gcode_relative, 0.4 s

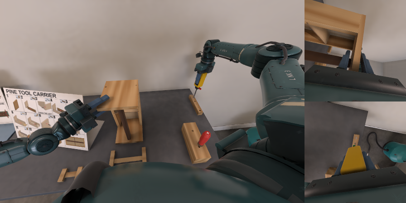R 504 -575 192, -1 -1 -100, 7 -100 0, 42. L 451 -6 291, 41 -91 0, 0 0 100, 32. Base. Head -26 45. Camera 103 -36 591, 64 -31 -70, -44 -90 0

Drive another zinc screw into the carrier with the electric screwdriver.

T1 G91 G1 X0.1 Y-0.2 Z1.0 A0.0 B0.0 C0.0 S31.8
